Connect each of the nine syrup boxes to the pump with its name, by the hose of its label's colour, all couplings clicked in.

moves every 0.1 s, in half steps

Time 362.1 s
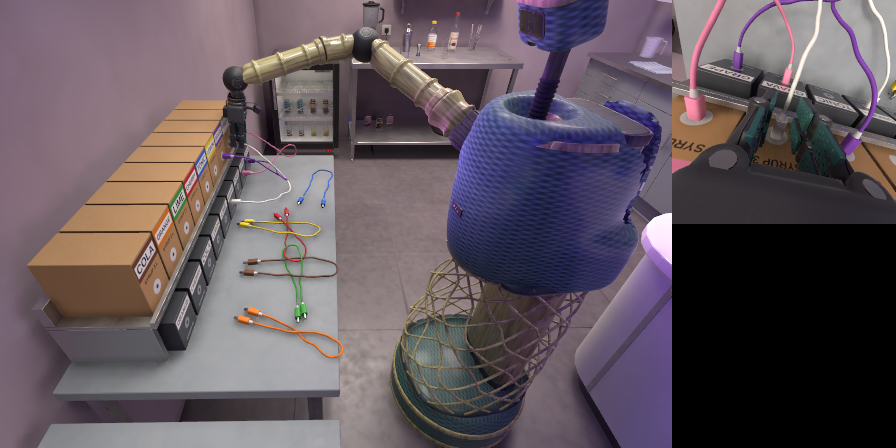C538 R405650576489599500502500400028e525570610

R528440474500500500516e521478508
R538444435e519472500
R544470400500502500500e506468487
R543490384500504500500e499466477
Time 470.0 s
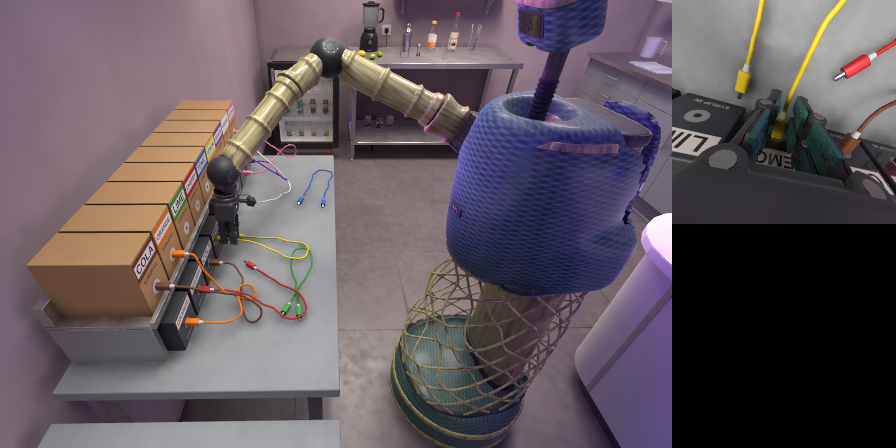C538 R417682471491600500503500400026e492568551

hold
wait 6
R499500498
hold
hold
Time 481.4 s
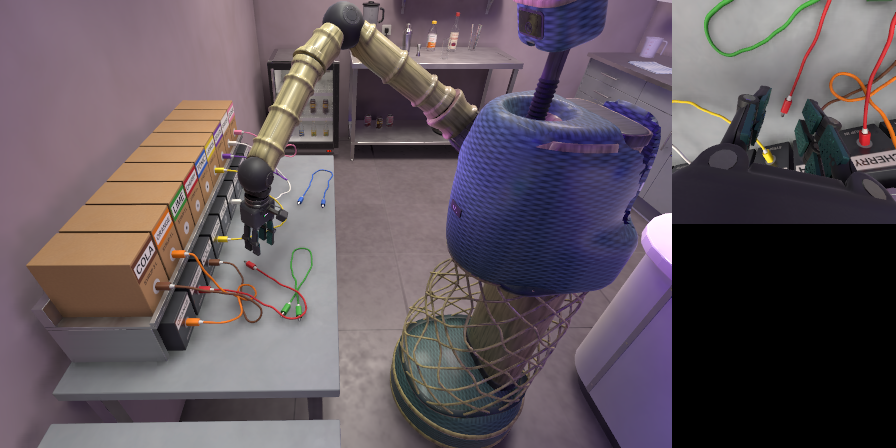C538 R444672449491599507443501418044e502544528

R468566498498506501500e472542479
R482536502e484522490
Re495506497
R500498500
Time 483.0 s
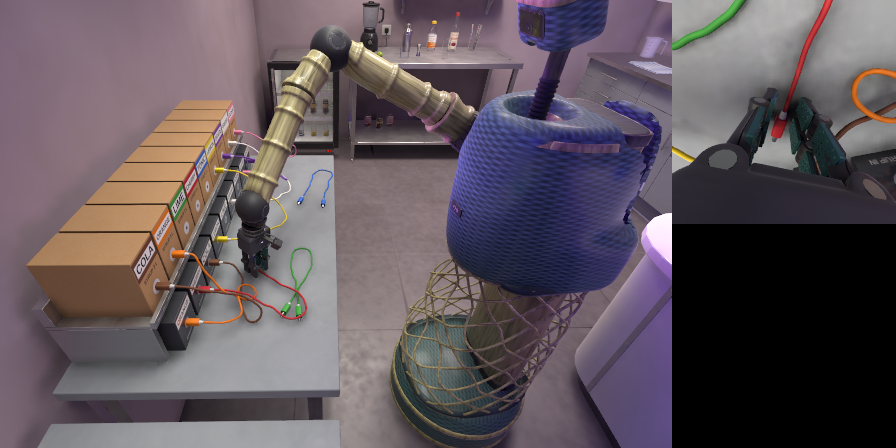C538 R440693449491599507441500419028e495556521

hold
R500504500500500500500
hold
hold
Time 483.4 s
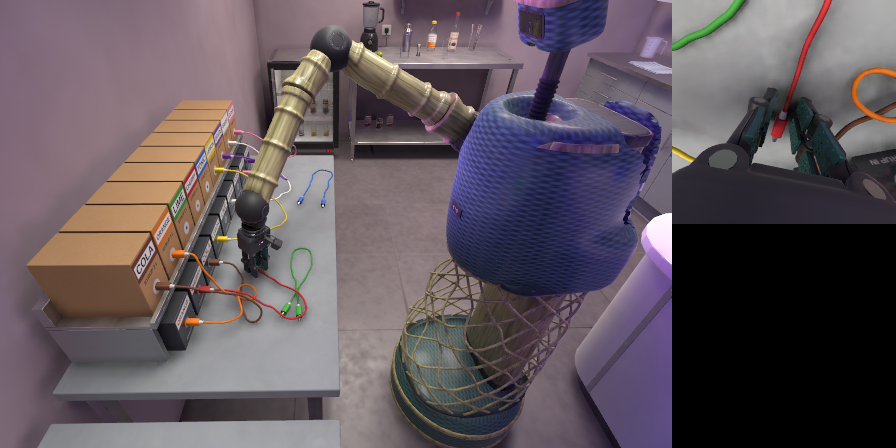C538 R440693449491599507441500419028e495556521

hold
hold
hold
hold
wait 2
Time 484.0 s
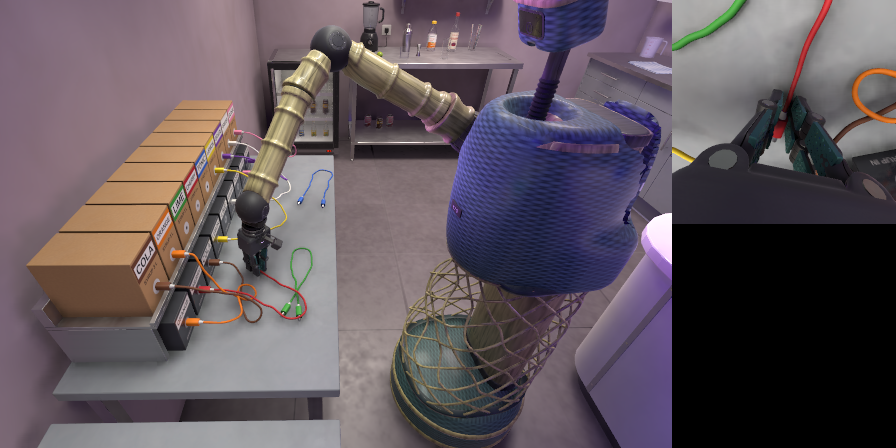C538 R440693449491599507441500419015e495556521

R515468501500498500500e514476512
R532430502500496500500e529450526
R545398504501488502500e542432539
R551384507500482500500e547430550
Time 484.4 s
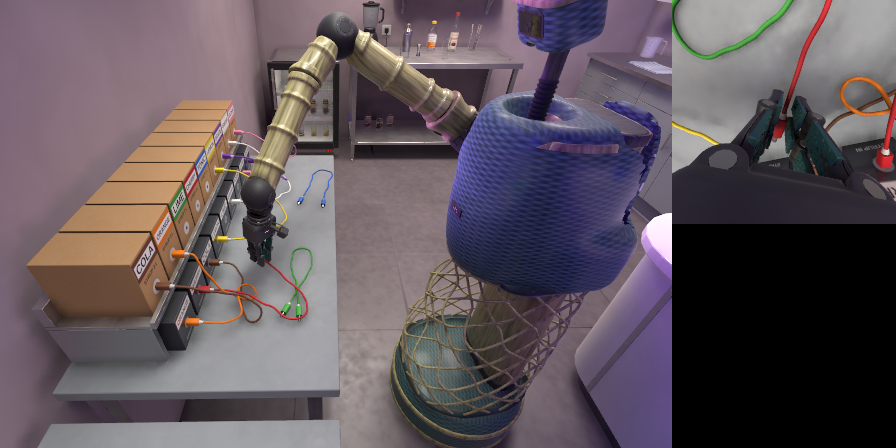C538 R445683449490599507443500418015e501546526

R551380507501480497500e551434555
R548380506501478497500e550442558
R539376504501476497500e547450556
R525372500501476497500e544460551
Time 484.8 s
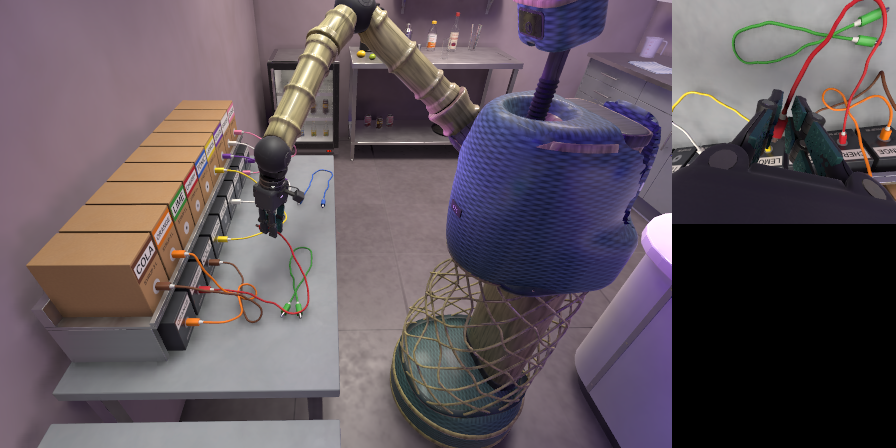C538 R456653451488599505459499409015e513532538

R500376494501476497500e531474538
R471386488502476499500e515490527
R434414502500476500500e493512523
R408450527499476498500e476532524
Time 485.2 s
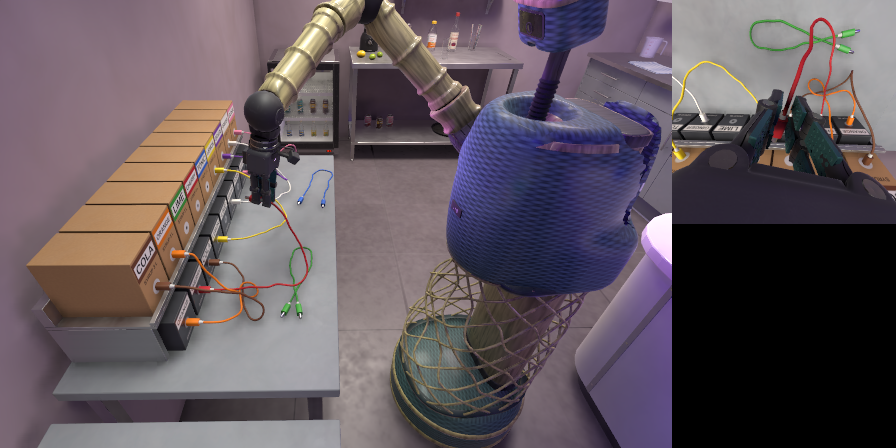C538 R450629450488599503477500403015e516530545

R406498559499476498500e469544541
R417538581500476500500e469550556
R427560588501478502500e472554557
R434566582501480502500e472556551
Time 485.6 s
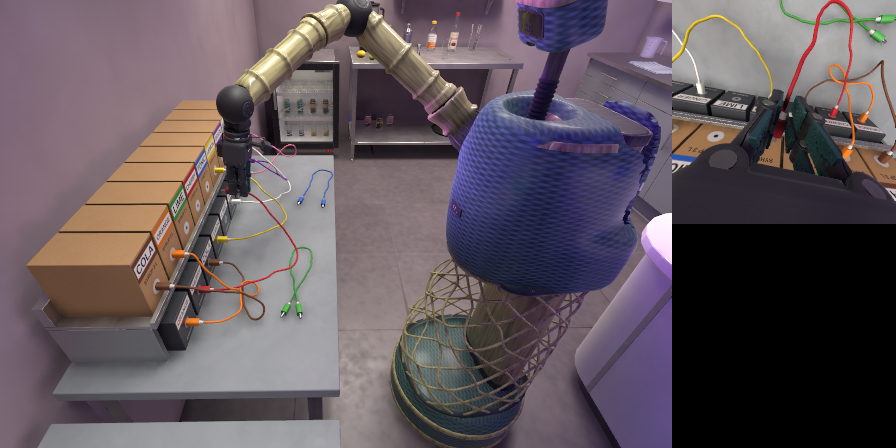C538 R432634466489599501494500400015e510541556

R436566556501484502500e469552529
R441560531501490502500e468546506
R452548509
R467534496501498502500
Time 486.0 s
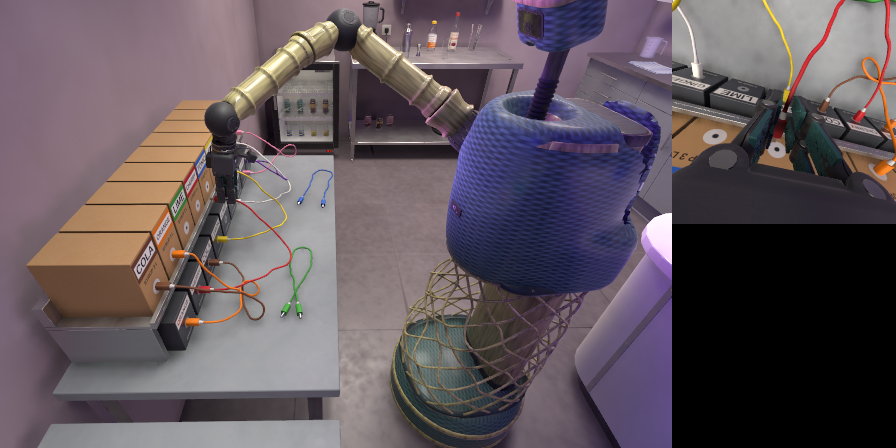C538 R419647474489599499502500400015e503551558

R484518495
hold
R500500500500500500500
hold
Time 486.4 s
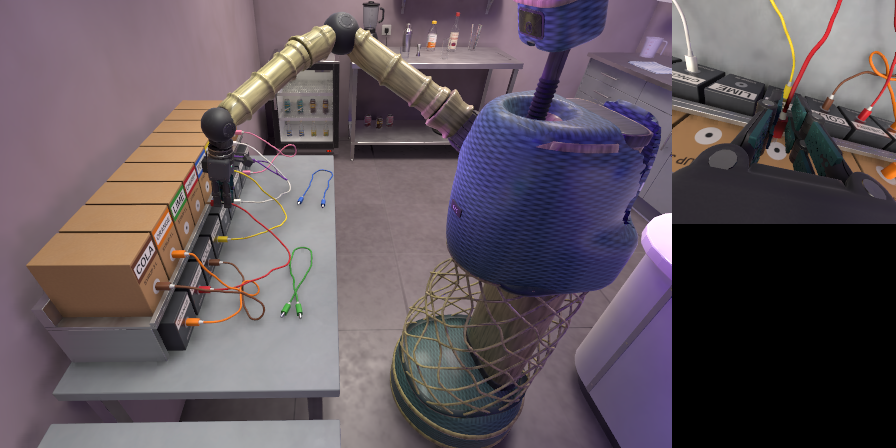C538 R417649473488599500503500400015e502552557

hold
R494500494
R486500490
R484502488
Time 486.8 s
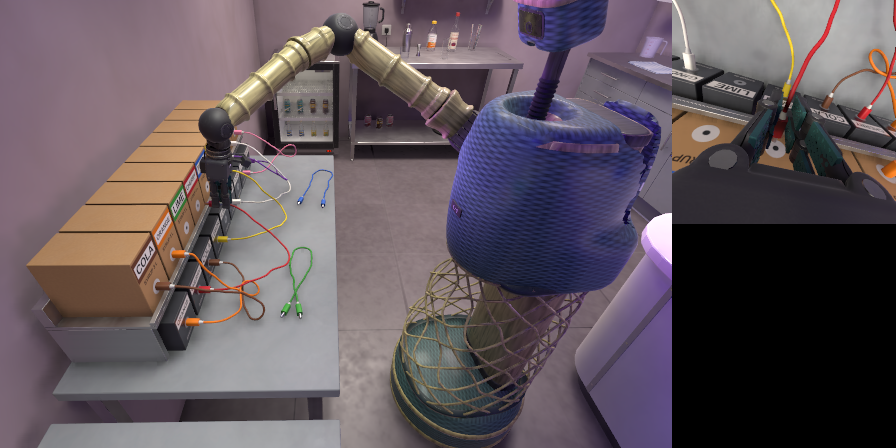C538 R416649472488599500503500400015e501553555

R484502488501500502500
R489500493
R493498498
R496498499
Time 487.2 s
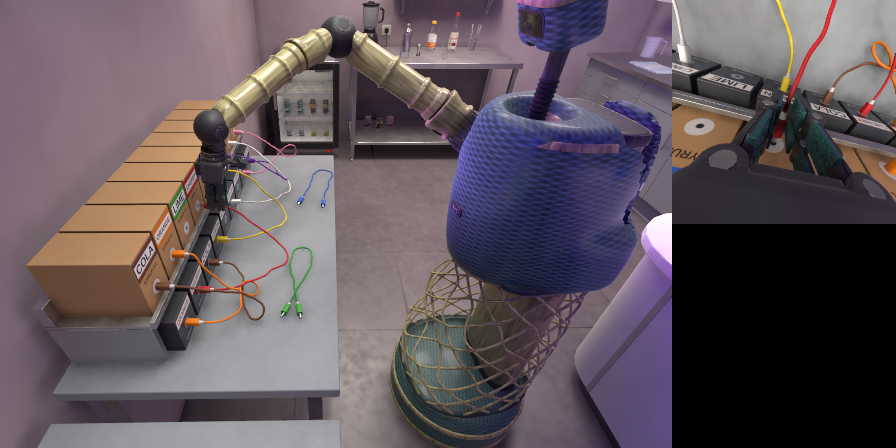C538 R413650471487599500503500400015e500554553

R496500499
R493500498
R491500499
R491500499
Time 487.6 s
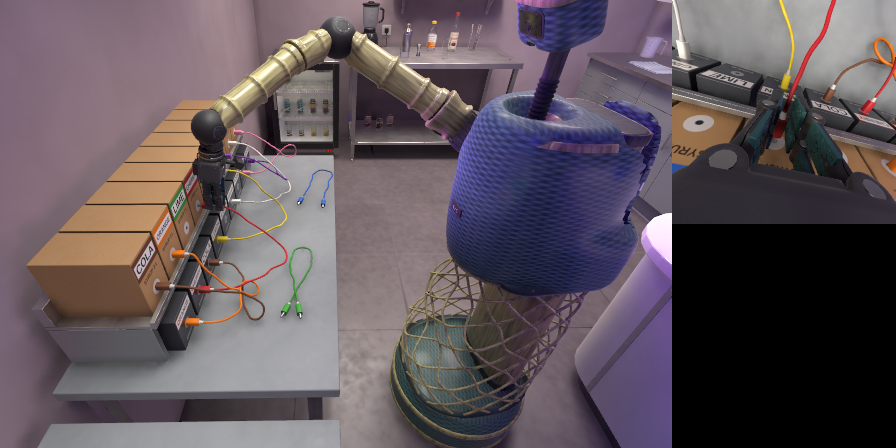C538 R411650471487599500503500400015e499554552

R494500500e494510502
hold
R496500499
hold
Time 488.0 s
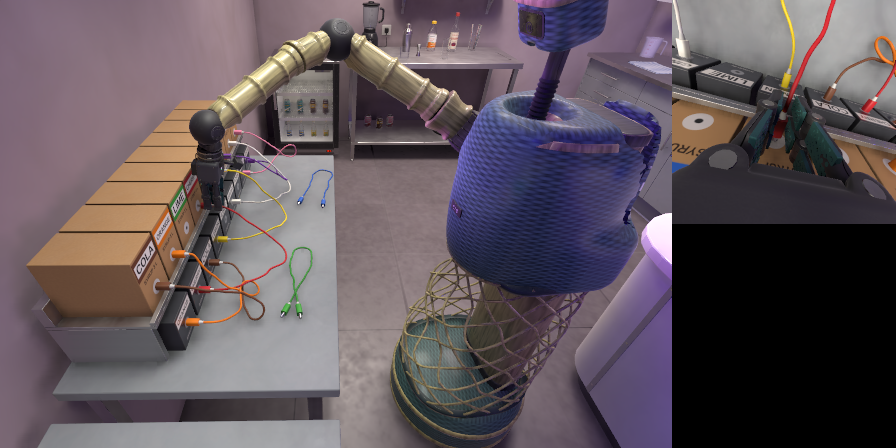C538 R411650471488599500503500400015e499556552

hold
R489498499
R483498499
R481500500
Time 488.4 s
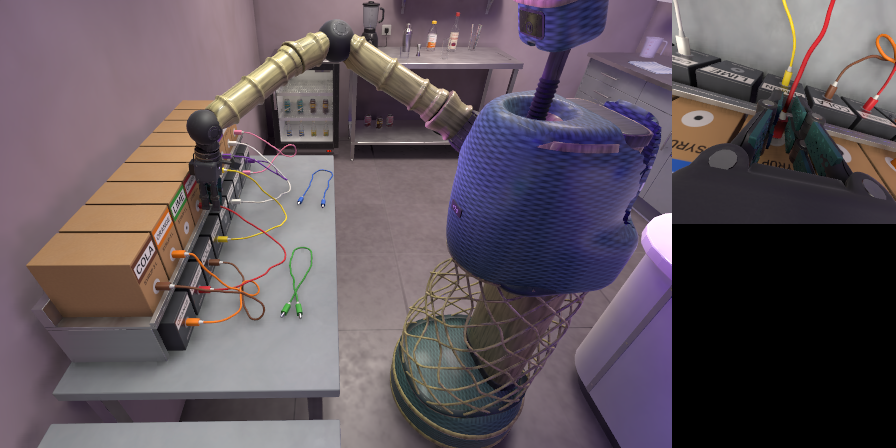C538 R409650470488599500503500400015e498556551

R481500500
R477500499
R475500500
hold
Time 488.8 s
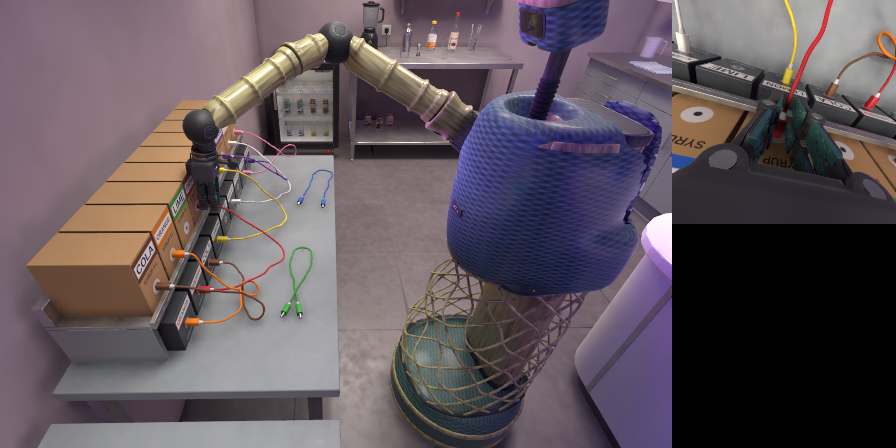C538 R408650470489599500503500400015e497557550

hold
R492500501
R498500501
R500500500
